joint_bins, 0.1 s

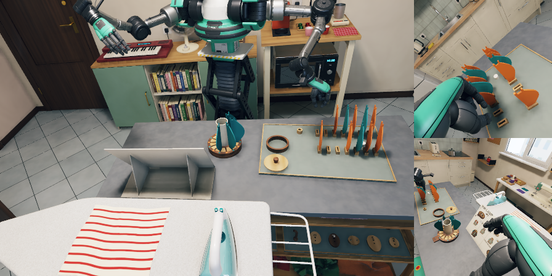R joints 81 26 -21 54 82 -113 -18, 533 -213 1339, -34 26 -90, 59 81 1, 96, tips 15 -12 123, 21 106 124, 4 106 125, -13 107 122, -28 104 102. L joints 98 105 -120 113 -135 87 -58, 258 588 996, 1 0 -100, 24 -97 0, 2, tips 15 -34 125, 16 -59 125, 7 -43 74, -10 -40 66, -21 -39 60. Torso joints 406. Base. Camera 1414 710 1764, -65 -42 -63, -45 88 -13

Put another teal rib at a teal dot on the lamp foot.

128 128 128 128 128 128 128 255 128 128 128 128 128 128 128 128 128 128 128 128 128 128 128 125 134 132 119 129 119 117 7 128 128 128 128 128 128 128 128 128 128 128 128 128 128 128 128 128 128 128
